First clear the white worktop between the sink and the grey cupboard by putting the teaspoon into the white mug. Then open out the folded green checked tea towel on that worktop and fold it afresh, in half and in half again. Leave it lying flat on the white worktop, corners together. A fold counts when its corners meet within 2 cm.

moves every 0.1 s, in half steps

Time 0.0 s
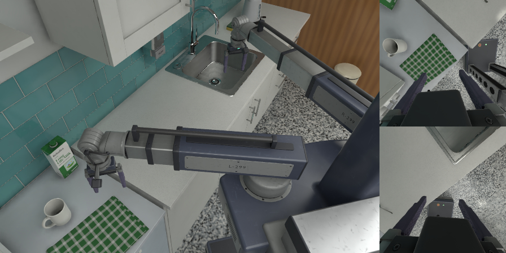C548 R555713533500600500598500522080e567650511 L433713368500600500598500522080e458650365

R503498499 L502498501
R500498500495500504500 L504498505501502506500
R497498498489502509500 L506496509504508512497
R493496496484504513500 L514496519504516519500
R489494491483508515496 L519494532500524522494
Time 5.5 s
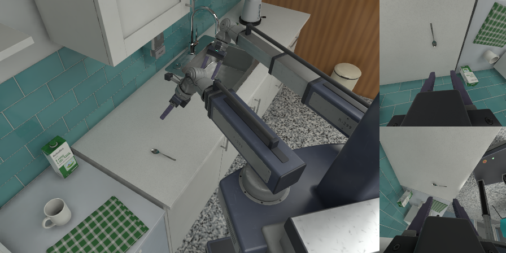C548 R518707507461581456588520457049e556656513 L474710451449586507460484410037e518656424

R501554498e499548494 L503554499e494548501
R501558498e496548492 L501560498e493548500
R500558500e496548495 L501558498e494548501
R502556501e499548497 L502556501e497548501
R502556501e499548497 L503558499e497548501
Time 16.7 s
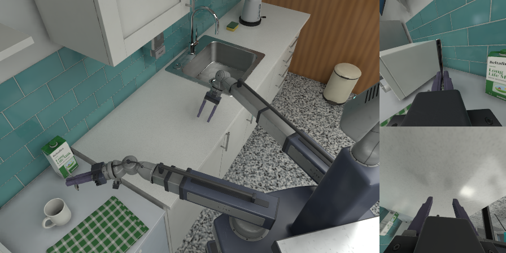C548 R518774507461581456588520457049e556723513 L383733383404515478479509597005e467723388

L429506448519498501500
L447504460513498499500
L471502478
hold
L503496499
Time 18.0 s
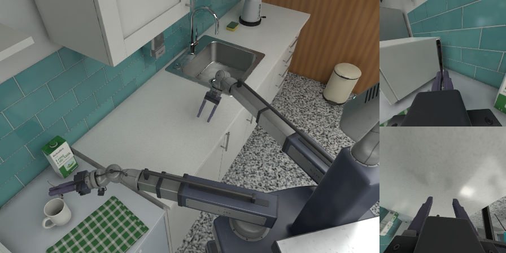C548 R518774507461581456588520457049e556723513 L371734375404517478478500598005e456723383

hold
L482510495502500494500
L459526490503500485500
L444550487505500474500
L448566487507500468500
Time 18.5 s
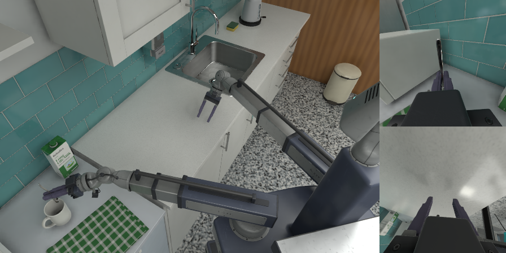C548 R518774507461581456588520457049e556723513 L363741373406528479478500598005e448723381

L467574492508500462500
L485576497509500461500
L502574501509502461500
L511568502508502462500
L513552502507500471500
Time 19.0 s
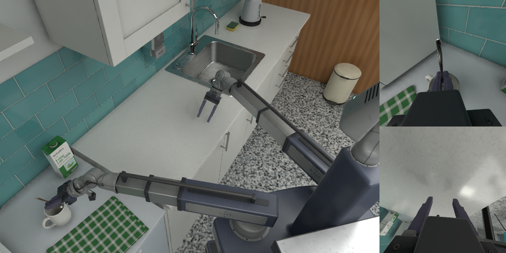C548 R518774507461581456588520457049e556723513 L360759373419557482478500598005e436723379

L511532502506500480500
L506512502
L503502499501500496511
hold
hold
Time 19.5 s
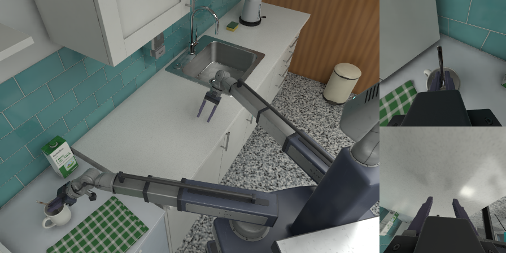C548 R518774507461581456588520457049e556723513 L361762373423562483478500598014e434723379

hold
hold
hold
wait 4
R483496482498502499500 L511488502499500504500
R462496460 L518480505499500509503
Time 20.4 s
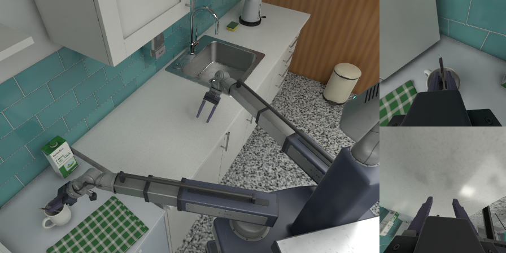C548 R516774505461581456588519457049e555723512 L362761373422560483478500598016e435723379

R439494436497502498500 L527470506497500515500
R427494422496504499497 L533466505496500517507
R419494415496506499500 L539470507497498515500
R419494415496506499500 L544478510501498510514
R417494416494504498500 L552490513506496506500
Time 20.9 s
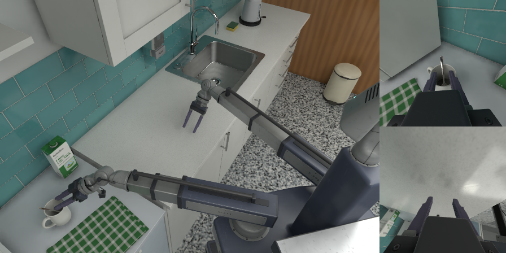C548 R497773486460580455587516453049e540723496 L371756375416552481477498597030e446723381

R420494418492502497500 L557500512509496501504
R431494427492502497500 L553506511520502499500
R442494440494502498500 L547508512530508498500
R456494454496502499500 L539508509537510498500
R465496462 L532508509538512497504
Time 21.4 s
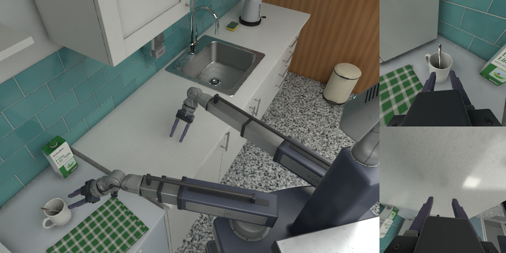C548 R482773470462579452586512451046e525723484 L382758378417555496480478595037e458723377

R471496468498502499500 L531510508540512493500
R471496468 L529512510540512491500
R471496471497502501500 L531514511538510487500
R471496471 L531514511535510483500
R473496472497502501500 L531514511535508480500
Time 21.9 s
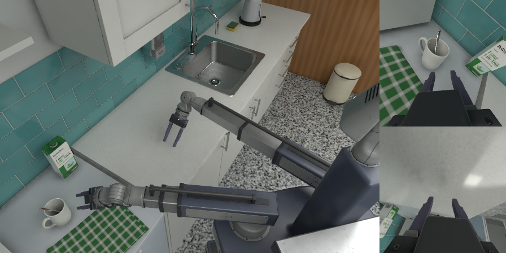C548 R474772463461578451586511450046e519723478 L389762380424561522484450585038e462723365

R476496472 L528514512536508478503
R478496476 L526512512533508476500
R479498477500502500500 L525510509532510473500
R480498479 L525510509530510472500
R482496481498502499500 L523510508529510471500
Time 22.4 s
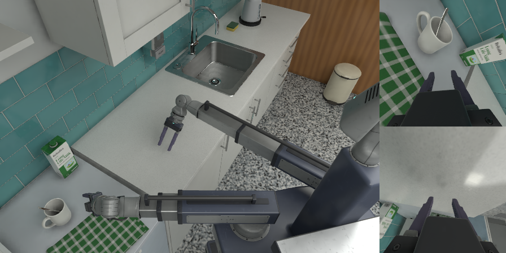C548 R469772457461578451585511448046e514723472 L394765382438566542478434571041e458723356

R480496479 L522510510525510469500
R478496478 L522510510522508467500
R478496476 L523512508519508464500
R476496475497502501500 L527512511515506462500
R472496470 L527514513512504460500
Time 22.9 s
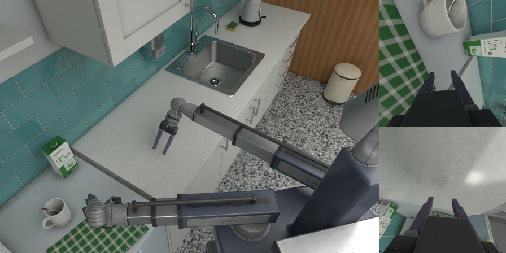C548 R463772451461577450585509447046e508723468 L400768385464572560460430560041e449723350

R469496467 L529516514508502459500
R467496466497502501500 L527518513503500459500
R467496466 L526518515499500458500
R469496467498502499500 L524516514496500459500
R471496471 L523514513494500458500
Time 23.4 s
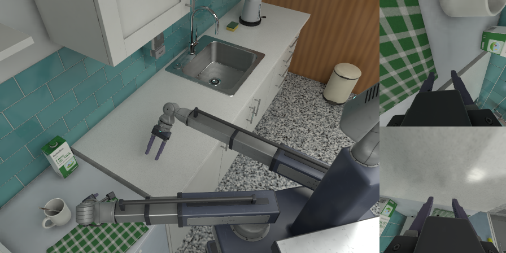C548 R454772442460577450584508446046e501723461 L406773388490579560439448559041e439723351

R473496472497502501500 L523512513491502460500
R476496475 L520512513488502461500
R478496476 L518510512484502463500
R476496475500502500497 L518510512481500463500
R476496475498502499500 L518510509476500467500
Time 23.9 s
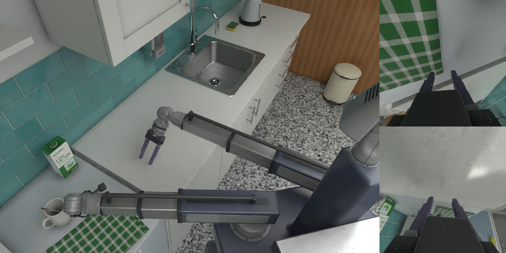C548 R448771436460576450583507445046e496723456 L411777391518585550426478564041e426723358

R479496477 L519510511474500471500
R483496482498500499500 L516508508475500476500
R487496487498500499500 L513504506479500484500
R493496493
hold
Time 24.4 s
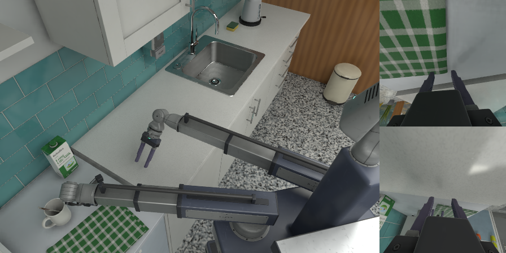C548 R444771432461576449583506445043e491723453 L413779392531588536425500566041e420723368

L502496501
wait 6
R502496501
hold
hold
L505504503492500504500
L508514506486500510500
L508520506479500517500
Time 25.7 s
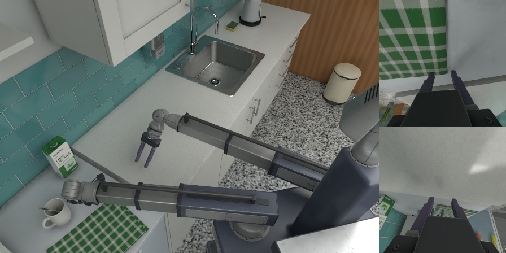C548 R444771432460576449583506445043e491723453 L414780393528591532425500566041e422723371

L505522503476500522500
R502496501 L502516504479500520500
L502508501487500513500
L500502500493500507500
hold
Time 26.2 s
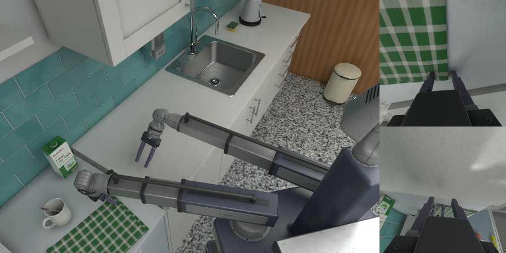C548 R444771432460576449583506445043e491723453 L415784393516597518425500566040e429723378

hold
L500500500499500502500
L502502501498500503500
L502502501498500506500
L501502503498500506500
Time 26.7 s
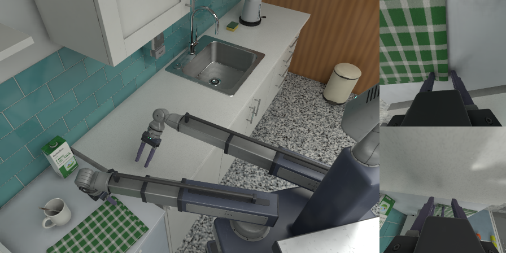C548 R444771432460576449583506445043e491723453 L415784393515598516425501566040e430723379

hold
L499502502
hold
hold
L500500500505500503500
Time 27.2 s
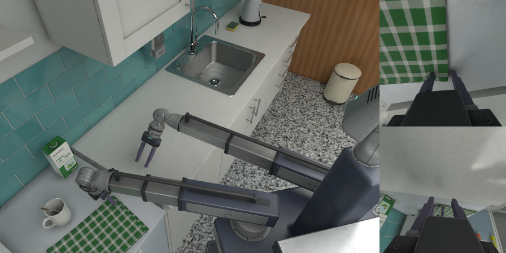C548 R444771432460576449583506445043e491723453 L415784393515598514425502566040e429723380

L499500502507500500500
L499498502
R499500502 L500498500509500501500
hold
L500498500506500502487
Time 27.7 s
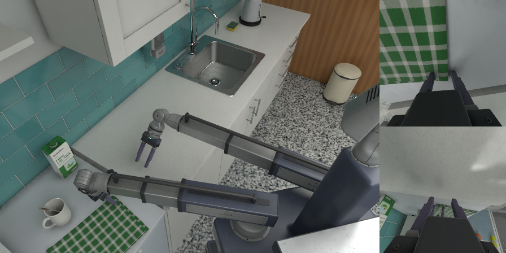C548 R444771432460576449583506445043e491723453 L415784393517597517425501566040e429723378

L504498498
L509498494503500502473
L513498492
L510498492502500504490
L509500494501500503490
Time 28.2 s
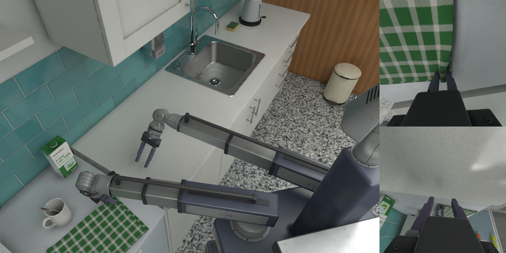C548 R444771432460576449583506445043e491723453 L417784392517597518425500566015e431723376

L509500494501500503492
L509498494502500501492
L506498494502500501493
L505500496500500500493
L506500499500500500493
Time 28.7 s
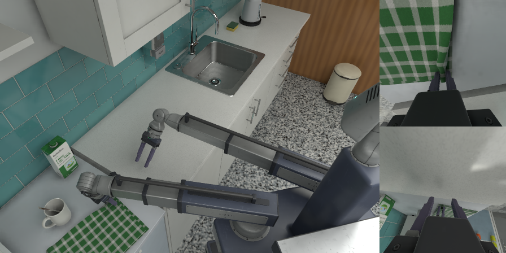C548 R444771432460576449583506445043e491723453 L418784391516597518425500566014e432723376

L506500499500500500493
hold
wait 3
L506498499504500498500
L504496498506500494500
R500498500500502500500 L504492498512502496500
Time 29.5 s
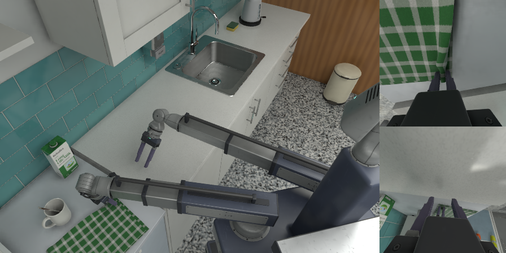C548 R444771432460576449583506445043e491723453 L418784391518596521425500566013e432723375

R500498500498504499503 L503490495516504498500
R501496498497506498500 L504482491526506501500
R499496497498508496500 L503472488534508499500
R499496497496510495500 L501464484538510497500
R498496496494510494500 L499460483539514495500
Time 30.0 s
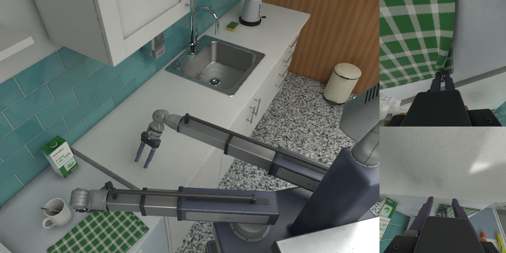C548 R444771432459576449580502439046e491723452 L418779388521588542429484569009e431723362

R496496495494510494500 L499458480535518497500
R494498491496508495500 L497460479534522503500
R492498490498506496500 L497466479530520513500
R492498490499504497503 L499472480529518522500
R492498487 L500476478526518527500
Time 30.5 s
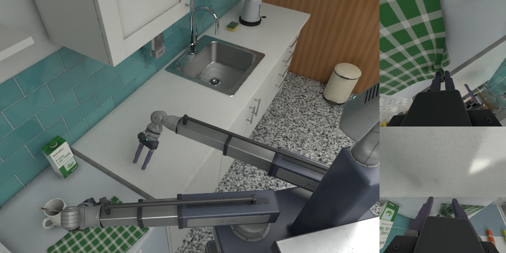C548 R441771429460576450576497435046e490723450 L417771383522576561444459572009e428723348

R490498486498502499500 L498478477524518528500
R490498486 L496478478522520529500
R489500488501500498503 L496480478520520528500
R488498485 L497480476519520529500
R488498485 L497480476518520531500
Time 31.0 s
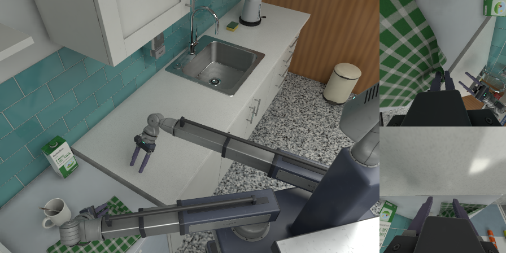C548 R438772426460577450576497435049e487723447 L416767377515569571470435570009e431723338

R488498485 L498480477517520533500
R488498485 L498480477515520532500
R488498485 L497480476514520533500
R488498485 L496480478514518533500
R488500485501500498500 L496480478514518533500
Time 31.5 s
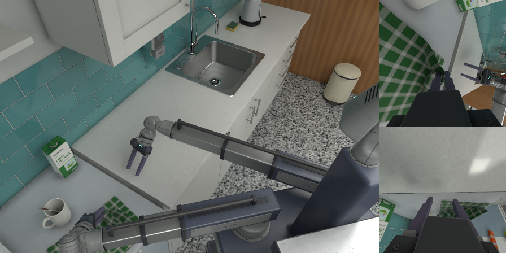C548 R435772422460577450576497435049e484723443 L414763371509563577501422563009e433723329

R488500485 L497480476513520535500
R487500484 L495482475511520534500
R487498484 L494482477510518535500
R488500482503500499500 L493484478508516534500
R488500482 L494484479507516536500
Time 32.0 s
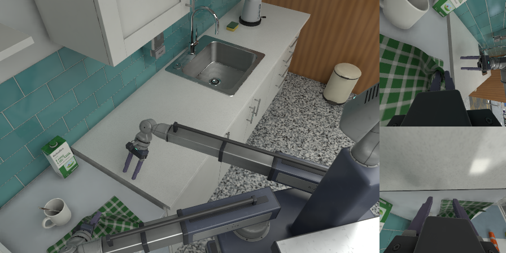C548 R432773417461578451576497435049e480723439 L413760365504557582534422553009e435723321

R488500482 L494486479506516538500
R486500481501500498497 L493486478506516538500
R486500481 L492486480504518537500
R484502480502500497500 L489488476504520537500
R486502478 L489488476504520534500
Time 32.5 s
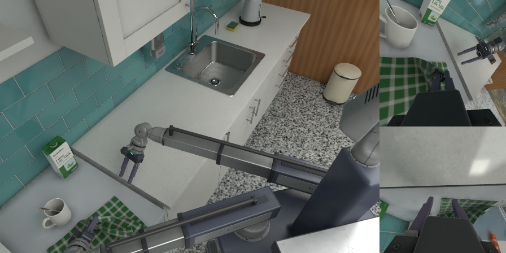C548 R428773412463580452576496435046e475723434 L410757359499554584564436542009e435723315

R485502476504500498500 L488488478504520534500
R485502476 L490490479504522534500
R484502477504500498500 L488490478503522535500
R484502477 L488490478503520535500
R482502476504500498500 L488490478503520535500
